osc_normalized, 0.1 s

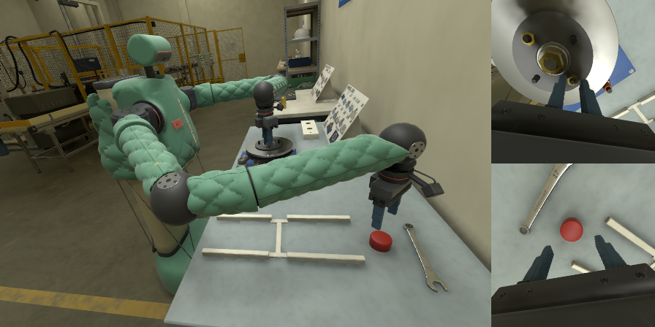R 940 -466 105, 0 0 -100, -67 -74 0, 72. L 590 -83 168, 0 1 -100, 60 -80 0, 24. Base. Camera 729 -973 535, -24 86 -45, 97 21 -12

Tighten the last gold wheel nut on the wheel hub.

[0.002, -0.001, -0.002, 0.000, 0.000, 0.000, -0.30, 0.001, -0.002, 0.004, 0.000, 0.000, 0.158, 0.57, 0.000, 0.000, 0.000]
